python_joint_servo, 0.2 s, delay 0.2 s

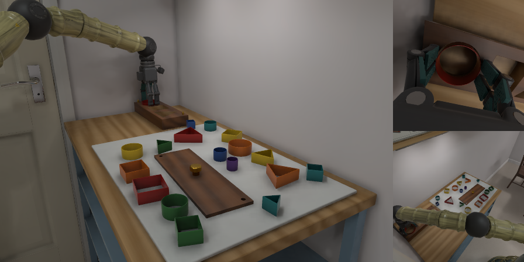R joints 121 -13 -21 51 25 -73 24, 994 -169 61, 0 0 -100, -53 -85 0, 77. Torso joints 455. Base. Camera -43 -1012 358, 82 48 -32, 50 -87 -2
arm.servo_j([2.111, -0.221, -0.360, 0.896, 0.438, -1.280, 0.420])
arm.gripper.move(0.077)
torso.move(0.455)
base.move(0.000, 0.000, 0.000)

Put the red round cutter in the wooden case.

arm.servo_j([2.110, -0.221, -0.360, 0.895, 0.438, -1.279, 0.420])
arm.gripper.move(0.092)
